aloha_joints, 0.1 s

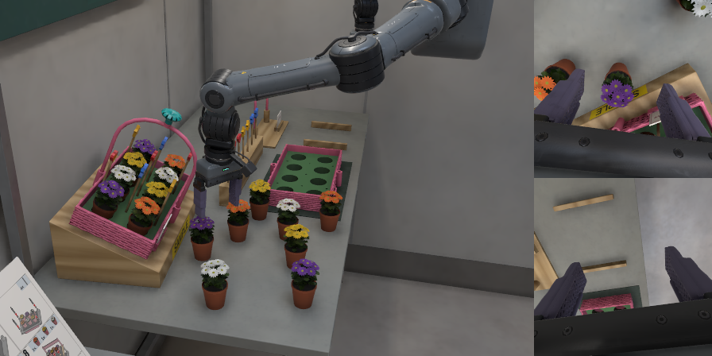R joints 89 104 -101 133 -81 -8 28, 238 -461 281, 0 0 -100, -100 -1 0, 93. L joints 61 63 -75 69 -71 -5 55, 491 521 178, 6 -5 -100, 61 79 0, 86. Torso joints 628. Base. Camera 139 1680 834, 18 -88 -43, -98 -21 3
[1.060, 1.105, -1.301, 1.203, -1.244, -0.094, 0.953, 0.91, 1.554, 1.815, -1.764, 2.328, -1.414, -0.142, 0.496, 0.99, 0.628, 0.000, 0.000, 0.000]

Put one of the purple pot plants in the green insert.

[1.056, 1.108, -1.301, 1.210, -1.244, -0.093, 0.957, 0.91, 1.553, 1.820, -1.764, 2.330, -1.417, -0.142, 0.493, 0.99, 0.628, 0.031, 0.008, 0.003]
